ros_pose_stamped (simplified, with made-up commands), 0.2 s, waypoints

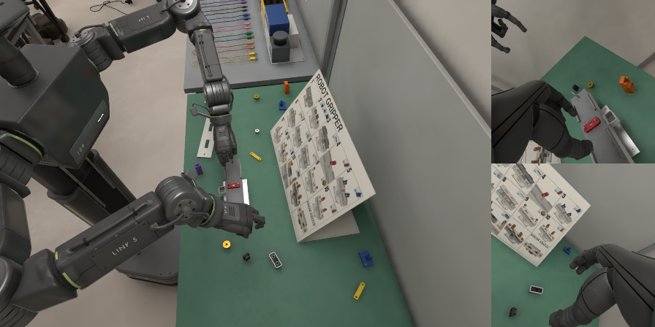R 592 -194 299, -1 0 -100, 96 27 -1, 66, tips 13 0 104, 20 78 106, 5 79 105, -8 34 55, -18 33 50. L 482 54 194, 1 -1 -100, -30 95 -1, 26, tips 13 -10 105, 13 -61 105, 6 -37 62, -8 -34 55, -18 -33 50. Base. Camera 690 -424 912, -16 54 -83, 98 18 -7
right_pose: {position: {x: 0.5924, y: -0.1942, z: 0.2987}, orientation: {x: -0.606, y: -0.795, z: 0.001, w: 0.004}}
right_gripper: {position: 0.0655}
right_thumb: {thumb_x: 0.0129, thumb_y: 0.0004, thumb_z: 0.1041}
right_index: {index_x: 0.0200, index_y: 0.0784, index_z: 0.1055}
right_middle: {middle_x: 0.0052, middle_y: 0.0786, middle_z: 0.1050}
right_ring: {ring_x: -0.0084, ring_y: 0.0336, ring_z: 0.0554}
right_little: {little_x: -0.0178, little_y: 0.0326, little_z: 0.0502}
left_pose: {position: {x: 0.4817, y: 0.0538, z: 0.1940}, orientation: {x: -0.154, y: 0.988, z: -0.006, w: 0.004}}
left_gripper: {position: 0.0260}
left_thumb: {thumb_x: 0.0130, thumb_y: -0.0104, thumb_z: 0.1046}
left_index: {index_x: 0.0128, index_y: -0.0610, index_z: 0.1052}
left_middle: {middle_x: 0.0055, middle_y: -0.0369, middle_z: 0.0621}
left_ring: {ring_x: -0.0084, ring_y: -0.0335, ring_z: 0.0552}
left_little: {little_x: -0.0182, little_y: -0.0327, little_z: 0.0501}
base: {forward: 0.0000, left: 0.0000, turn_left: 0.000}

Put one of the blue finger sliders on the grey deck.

right_pose: {position: {x: 0.6185, y: -0.2509, z: 0.2920}, orientation: {x: -0.607, y: -0.795, z: 0.002, w: -0.002}}
right_gripper: {position: 0.0646}
right_thumb: {thumb_x: 0.0130, thumb_y: 0.0004, thumb_z: 0.1041}
right_index: {index_x: 0.0200, index_y: 0.0786, index_z: 0.1055}
right_middle: {middle_x: 0.0052, middle_y: 0.0788, middle_z: 0.1050}
right_ring: {ring_x: -0.0085, ring_y: 0.0342, ring_z: 0.0551}
right_little: {little_x: -0.0180, little_y: 0.0330, little_z: 0.0498}
left_pose: {position: {x: 0.4392, y: 0.0997, z: 0.2008}, orientation: {x: -0.170, y: 0.985, z: 0.001, w: -0.003}}
left_gripper: {position: 0.0164}
left_thumb: {thumb_x: 0.0130, thumb_y: -0.0171, thumb_z: 0.1046}
left_index: {index_x: 0.0133, index_y: -0.0566, index_z: 0.1048}
left_middle: {middle_x: 0.0055, middle_y: -0.0369, middle_z: 0.0622}
left_ring: {ring_x: -0.0084, ring_y: -0.0336, ring_z: 0.0546}
left_little: {little_x: -0.0181, little_y: -0.0327, little_z: 0.0502}
base: {forward: -0.0007, left: -0.0007, turn_left: -0.001}
